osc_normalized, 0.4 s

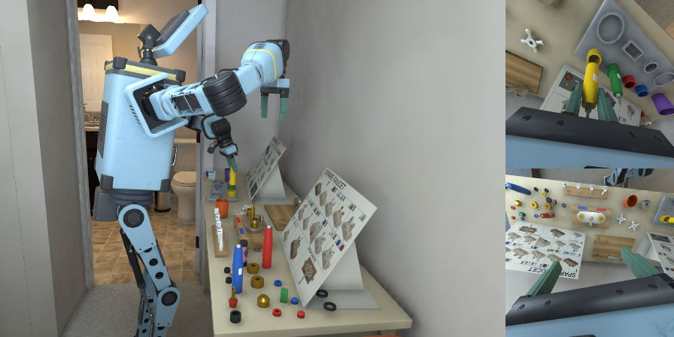R 337 -428 1232, 0 0 -100, 0 100 0, 110. L 397 5 948, 34 0 -94, 1 100 0, 26. Base. Camera -270 -1446 1317, 46 86 -22, 89 -46 4

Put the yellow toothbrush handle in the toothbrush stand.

[0.000, 0.000, 0.000, 0.000, 0.000, 0.000, -1.00, 0.000, 0.000, -0.119, 0.000, 0.000, 0.000, 1.00, 0.000, 0.000, 0.000]
